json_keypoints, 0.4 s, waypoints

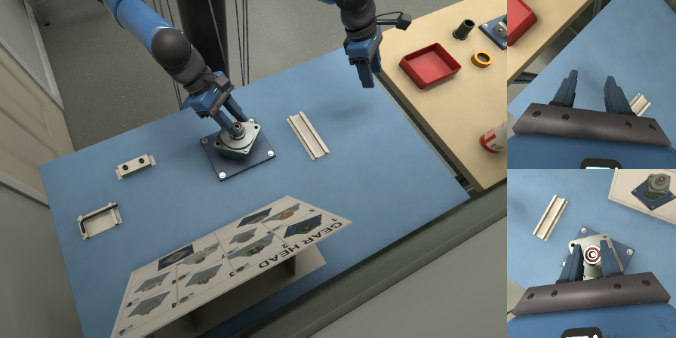R 443 8 131, 42 50 -76, 77 -64 0, 30. L 380 380 145, 35 40 -85, 75 -66 0, 47. Base. Camera 832 -63 763, -38 12 -92, 23 97 3
{"right": {"points": [392.7, -51.3, 222.7, 423.5, 24.5, 131.4, 461.9, -7.8, 131.3]}, "left": {"points": [337.5, 331.9, 247.1, 404.8, 357.3, 145.3, 354.4, 402.0, 145.5]}, "base": [0.0, 0.0, 0.000]}

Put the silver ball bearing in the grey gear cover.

{"right": {"points": [392.6, -51.6, 216.6, 434.7, 14.4, 125.2, 450.1, 1.6, 125.1]}, "left": {"points": [337.7, 332.1, 246.9, 404.9, 357.5, 145.1, 354.6, 402.2, 145.2]}, "base": [0.1, 0.1, 0.000]}
